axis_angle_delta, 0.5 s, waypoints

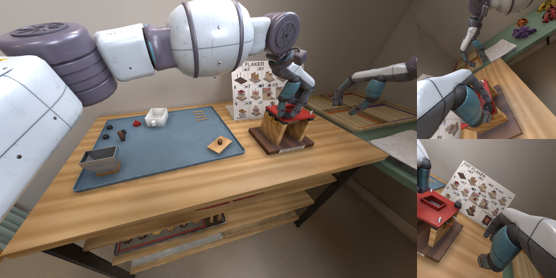R 704 -590 166, 11 5 -99, 99 11 11, 45, tips 22 25 153, 29 90 155, 6 91 154. L 676 -335 168, 0 0 -100, -20 98 0, 8, tips 15 -37 153, 30 -74 155, 9 -56 87. Camera 263 -9 401, 78 -8 -62, -11 -99 0

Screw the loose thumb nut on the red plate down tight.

right position: 0.0 0.0 0.0; gripper: 4.5; thumb: 0.0 -0.1 0.0
left position: 0.1 0.0 0.1; rotation: 0.18 -0.01 0.98 0.7; gripper: 0.0; thumb: -1.0 -0.7 -0.1; index: 0.9 0.6 -0.1; middle: 0.0 0.0 0.0
